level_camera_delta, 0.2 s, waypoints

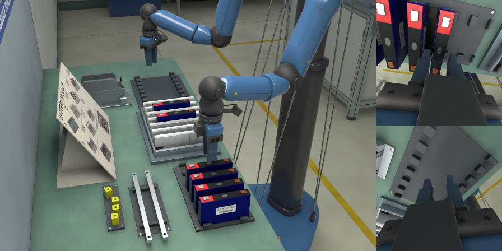R -167 777 1791, 0 100 0, 53 0 85, 28. L 66 770 1071, 0 100 0, -25 0 97, 33. Base. Camera 895, 0 53 85, 100 0 0

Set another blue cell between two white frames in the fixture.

R500500500 L500512500500500500500 B500500500
